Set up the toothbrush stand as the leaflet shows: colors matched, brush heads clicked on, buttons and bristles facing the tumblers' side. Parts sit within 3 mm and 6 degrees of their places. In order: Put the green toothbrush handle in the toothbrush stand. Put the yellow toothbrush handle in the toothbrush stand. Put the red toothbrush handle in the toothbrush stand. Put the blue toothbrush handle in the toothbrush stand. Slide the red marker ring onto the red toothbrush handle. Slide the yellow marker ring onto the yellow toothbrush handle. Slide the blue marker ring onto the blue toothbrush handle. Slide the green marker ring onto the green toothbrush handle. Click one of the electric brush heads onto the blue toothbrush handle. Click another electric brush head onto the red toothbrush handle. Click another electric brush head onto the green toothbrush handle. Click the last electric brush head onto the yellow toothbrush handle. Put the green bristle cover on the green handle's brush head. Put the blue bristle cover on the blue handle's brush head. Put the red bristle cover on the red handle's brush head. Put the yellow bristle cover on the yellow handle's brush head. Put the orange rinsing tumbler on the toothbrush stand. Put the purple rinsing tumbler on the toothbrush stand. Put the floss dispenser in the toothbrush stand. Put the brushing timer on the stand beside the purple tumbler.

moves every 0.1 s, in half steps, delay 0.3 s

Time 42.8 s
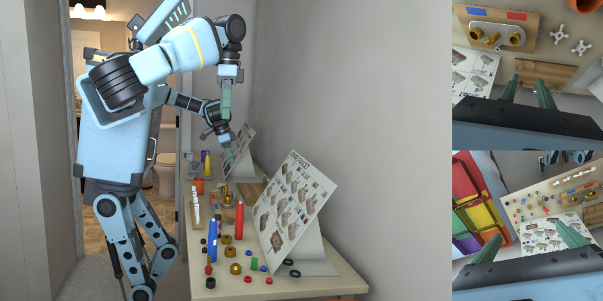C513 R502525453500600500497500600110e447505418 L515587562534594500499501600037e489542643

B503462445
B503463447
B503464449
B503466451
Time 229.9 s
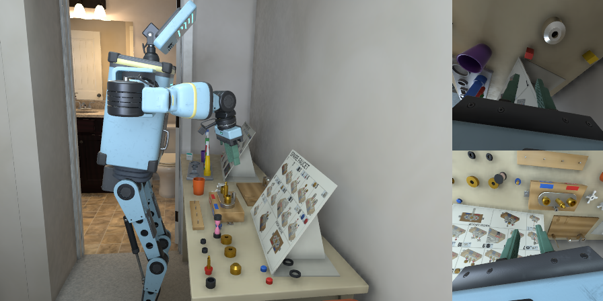C513 R514572509523597512455500590033e437517459 L506607743510594468595500531034e429527748

hold
L500500500500500500500
hold
hold
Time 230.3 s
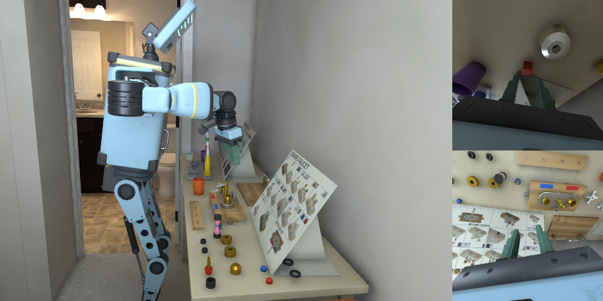C513 R514572509523597512455500590033e438516459 L505619744508594467597500523034e434531746

hold
L496514500
L492530497500498500500
L494538497
L498536500500498500500
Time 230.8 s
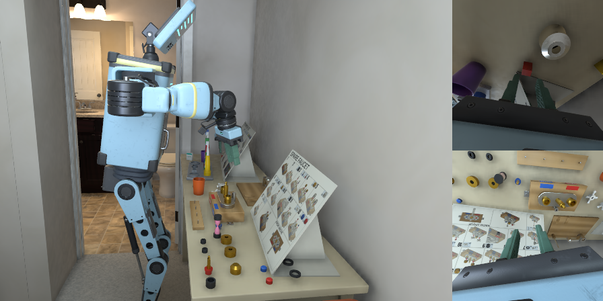C513 R514572509523597512455500590033e437516459 L505619744508594467597500523034e434531746

L500530500
L500524500
L500514500
hold
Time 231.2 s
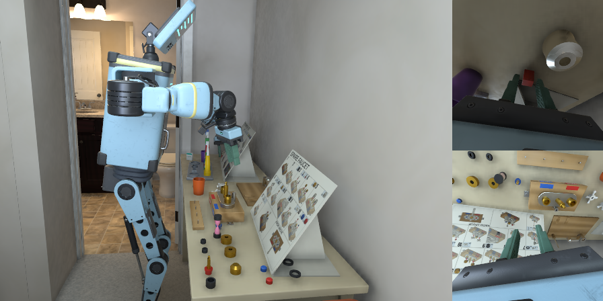C513 R514572509523597512455500590033e437516459 L504627744509594466597500524034e436534745

hold
L500500500500500500466
hold
hold
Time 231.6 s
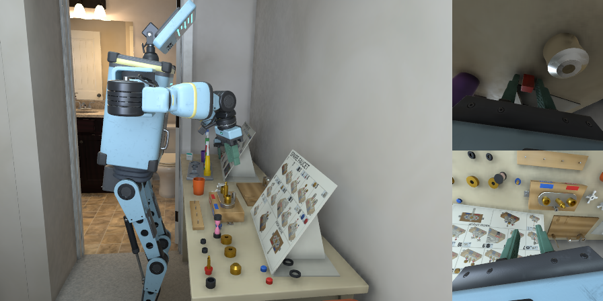C513 R514572509523597512455500590033e437516459 L504629744509594467597500524034e437536744

hold
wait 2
L500476498
L498448496
L493422487
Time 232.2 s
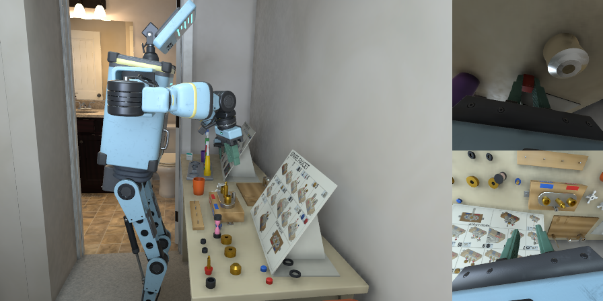C513 R514572509523597512455500590033e437516459 L504629744509594467597500524020e437536744

L491408475
L490398469
L490398469
L490398469
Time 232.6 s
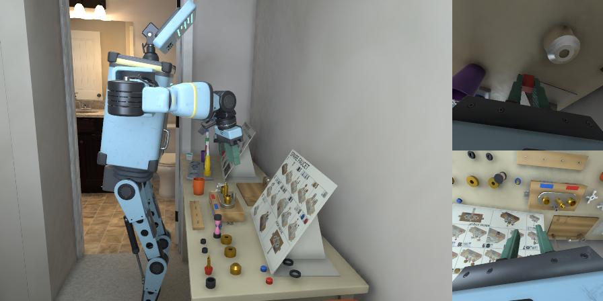C513 R514572509523597512455500590033e437516459 L503620742509594467597499524020e432531746

L489398471
L489398471
L490400469
L490402467
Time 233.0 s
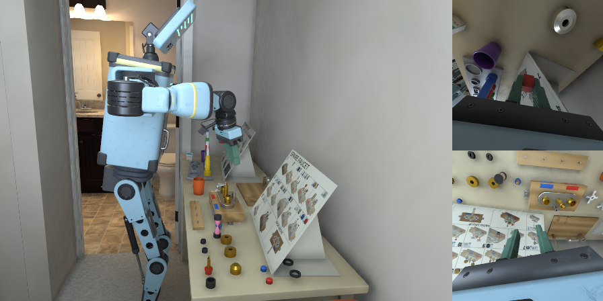C513 R514572509523597512455500590033e437516459 L501595735509594467597499524020e421522750

L488402464
L483410454500502500500
L479422439500504500500
L473442422500508502500
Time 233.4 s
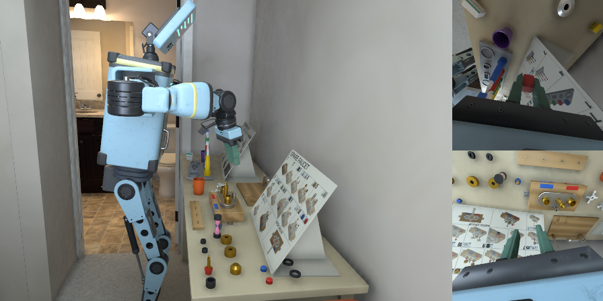C513 R514572509523597512455500590033e437516459 L499576729509594467597499525020e417519750

L468462410498512502500
L467482402498514500500
L466496399500516500500
L464508397500516500500e520494498
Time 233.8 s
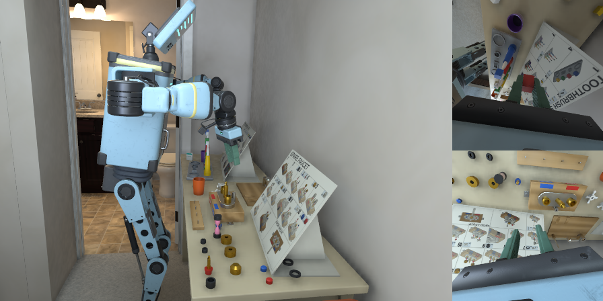C513 R514572509523597512455500590033e437516459 L494559717508594467598499522020e415516750

L465518401498514500500
L468536410498508500500
L471556422
L482556448
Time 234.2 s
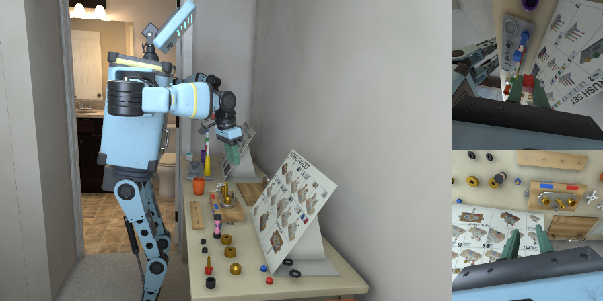C513 R514572509523597512455500590033e438516459 L486558695504594467599500511020e417516750

L491546475
L497528492
L498510498
hold
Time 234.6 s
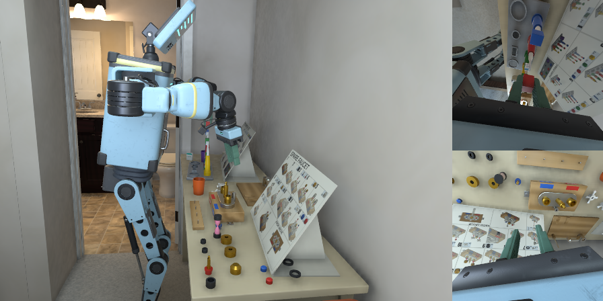C513 R514572509523597512455500590033e437517459 L480568678503594466600500507020e422518750

hold
hold
hold
hold
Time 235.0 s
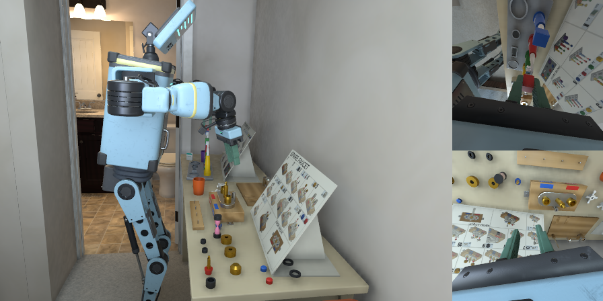C513 R514572509523597512455500590033e437516459 L480571678503594466600500507020e422518750

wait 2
L500502502
L500506504
L499508506498498500500
L499510506
L500512502
L500512500
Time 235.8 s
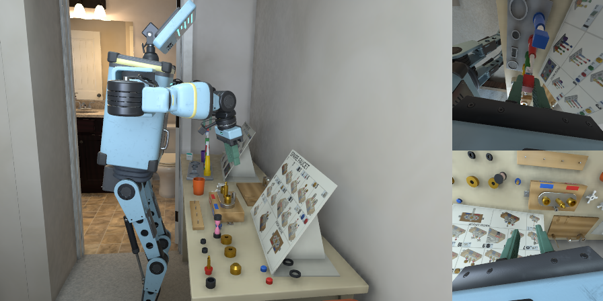C513 R514572509523597512455500590033e437516459 L480572678503594466600499507020e422518750

L502510500
L502510500
L500512500
L500512500
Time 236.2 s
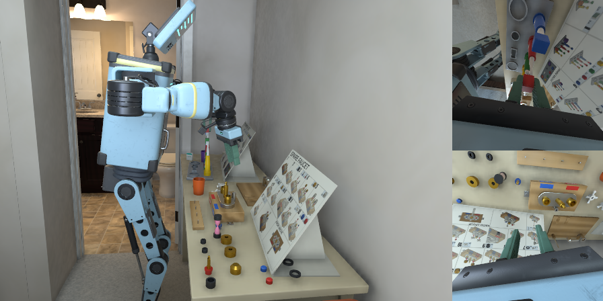C513 R514572509523597512455500590033e437516459 L480574679503594465600500508020e421519750

L500510500
L500510500
L500512500
L500512500
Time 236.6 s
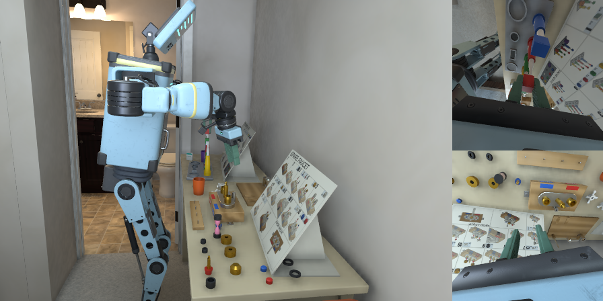C513 R514572509523597512455500590033e437516459 L480577679503594465600500508020e421519750

L500512500
L500510500
hold
hold
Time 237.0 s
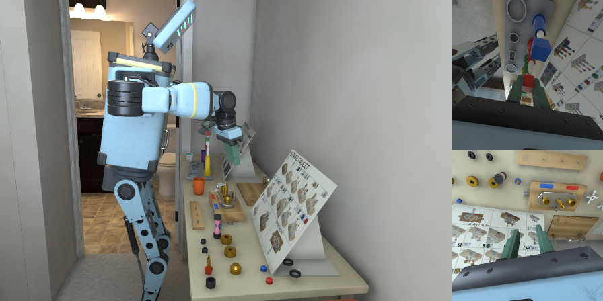C513 R514572509523597512455500590033e437516459 L480579679503594465600499508020e422520750

L500500500500500500514
hold
hold
L500500500
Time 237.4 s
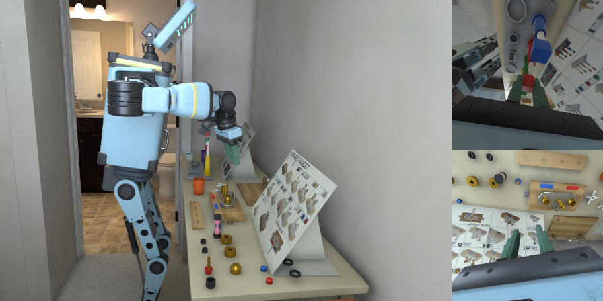C513 R514572509523597512455500590033e437516459 L480580679503594465600500508027e422520750

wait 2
L500476500
L500452502
L499448508500498500500
L500460516500492502500
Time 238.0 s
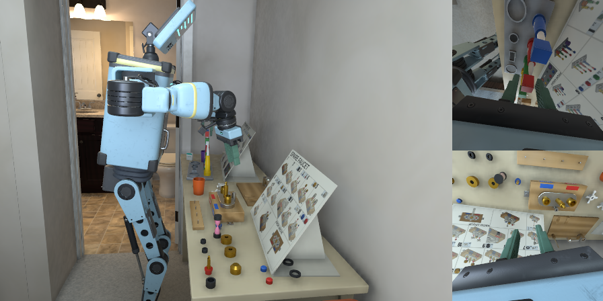C513 R514572509523597512455500590033e437516459 L480579679503594465600500508034e422520750

L504476537500480502500
L505490557498470500500
L506498573498464498500
L505500577500462500500
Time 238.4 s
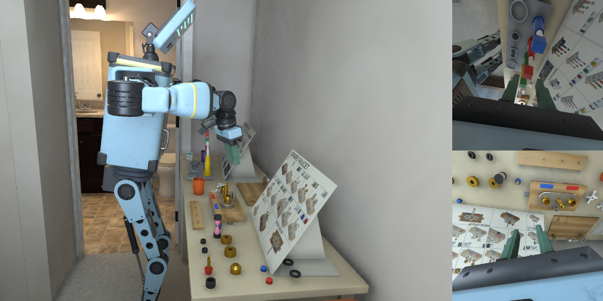C513 R514572509523597512455500590033e437516459 L480569683505594466599500515034e417518750

L505498579500462500500
L507498577498460500500
L509502576498460500500e458500495
L511506574500462500500
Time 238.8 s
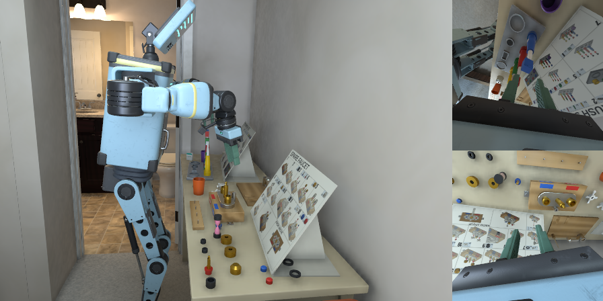C513 R514572509523597512455500590033e437516459 L482569697514593467592500538034e407516750

L517510575500462498500
L521514575500462498500
L529522578500462500500
L537530583500462500500
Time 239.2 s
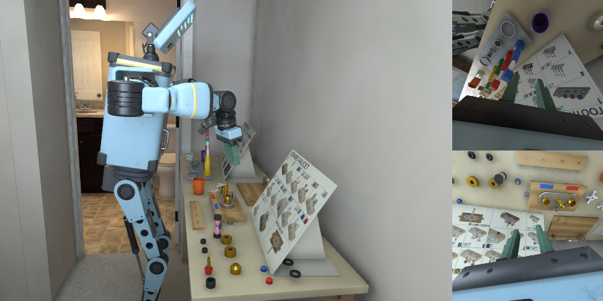C513 R514572509523597512455500590033e438517459 L484569713523593472577500563034e397515749

L547540584500462498500
L551546582500460498500
L553550577500460498500
L556552571500462498500
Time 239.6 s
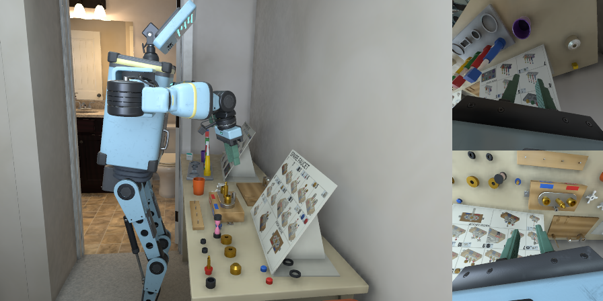C513 R514572509523597512455500590033e437517459 L492576733532593480553500585034e398515749

L561556564502466498500
L566560558502470498500
L572564553500476498500
L575570545500482500500
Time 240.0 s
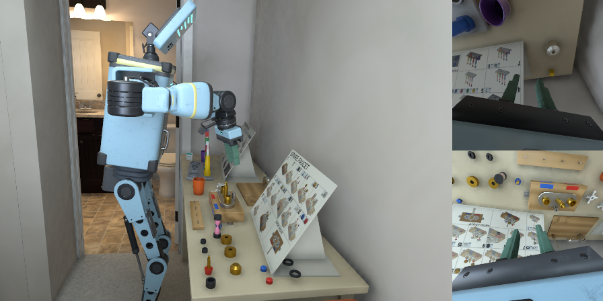C513 R514572509523597512455500590033e437517459 L504587748537592489528500596034e409518750

L580574538500484500500e599530483
L581574532502484498500
L581568528502488498500
L578564523500490500500
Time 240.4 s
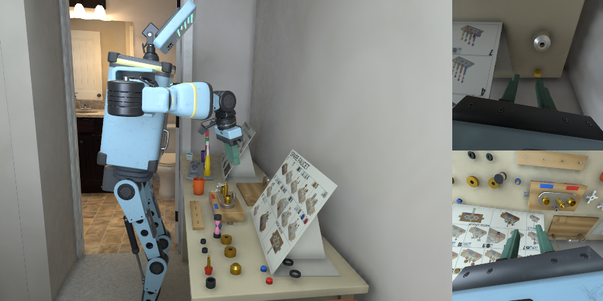C513 R514572509523597512455500590033e438517459 L520602758538592494513501599034e428525748

L568554518
L555540511502498498500
L532524504
L512508499
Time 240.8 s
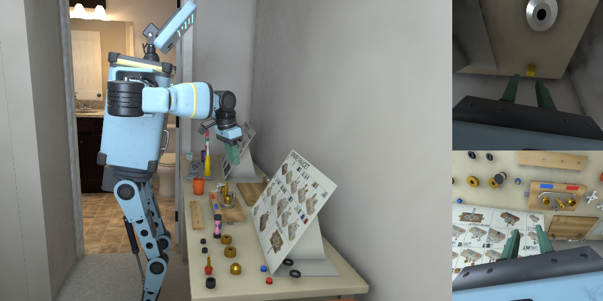C513 R514572509523597512456500590033e437517459 L536615764538592497505501600034e449535739

L502500500
hold
hold
hold
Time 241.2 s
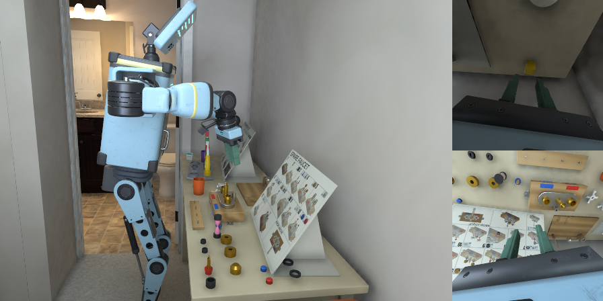C513 R514572509523597512455500590033e437517459 L540618765539592498505500600034e454538735

hold
L498516502
L496532504
L498540502
L500536502
L502530500
